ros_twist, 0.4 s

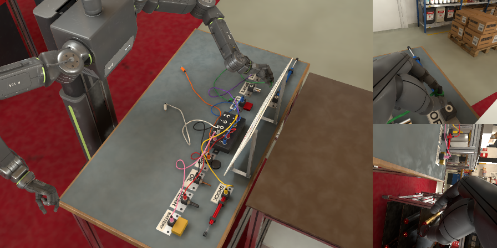R 156 -554 120, 44 -55 -71, 78 62 0, 12, tips 13 22 105, 13 57 105, 6 36 62, -8 34 56, -18 33 50. L 621 354 114, 66 -11 -74, -16 -99 1, 2, tips 12 -29 105, 14 -50 106, 6 -37 55, -8 -35 49, -18 -34 45. Base. Camera 900 -897 1381, -31 55 -78, 89 46 -3

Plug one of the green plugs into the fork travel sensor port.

right_twist: {linear: {x: 0.000, y: 0.000, z: 0.000}, angular: {x: 0.00, y: 0.00, z: 0.00}}
right_gripper: {position: 0.012}
right_thumb: {thumb_x: 0.000, thumb_y: 0.000, thumb_z: 0.000}
right_index: {index_x: 0.000, index_y: 0.000, index_z: 0.000}
right_middle: {middle_x: 0.000, middle_y: 0.000, middle_z: 0.000}
right_ring: {ring_x: 0.000, ring_y: 0.000, ring_z: 0.000}
right_little: {little_x: 0.000, little_y: 0.000, little_z: 0.000}
left_twist: {linear: {x: 0.057, y: 0.016, z: -0.089}, angular: {x: 0.00, y: -0.02, z: 0.08}}
left_gripper: {position: 0.000}
left_thumb: {thumb_x: 0.000, thumb_y: 0.000, thumb_z: 0.000}
left_index: {index_x: 0.000, index_y: 0.000, index_z: 0.000}
left_middle: {middle_x: 0.000, middle_y: 0.000, middle_z: 0.000}
left_ring: {ring_x: 0.000, ring_y: 0.000, ring_z: 0.000}
left_little: {little_x: 0.000, little_y: 0.000, little_z: 0.000}
cmd_vel: {linear: {x: 0.000, y: 0.000}, angular: {z: 0.000}}
